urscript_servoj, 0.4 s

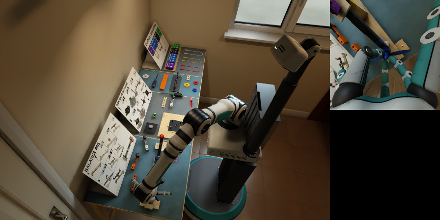R joints -54 58 74 -13 65 -22, 442 435 118, 0 -35 -94, 13 93 -35, 21, tips 0 -18 147, 113 -37 129, 10 15 147, -12 16 147, -113 -37 129. Torso joints 780. Base. Camera 279 887 1378, 12 -64 -76, -98 -19 1
servoj([-0.9376, 1.0177, 1.2937, -0.2284, 1.1363, -0.3771])
rq_move(221)
set_thumb([0.000, -0.018, 0.147])
set_index([0.113, -0.037, 0.129])
set_middle([0.010, 0.015, 0.147])
set_ring([-0.012, 0.016, 0.147])
set_little([-0.113, -0.037, 0.129])
set_torso([0.780])
set_base([0.000, 0.000, 0.0000])

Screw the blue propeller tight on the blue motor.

rq_move(255)
set_thumb([0.000, -0.014, 0.147])
set_middle([0.006, 0.009, 0.147])
set_ring([-0.007, 0.010, 0.147])
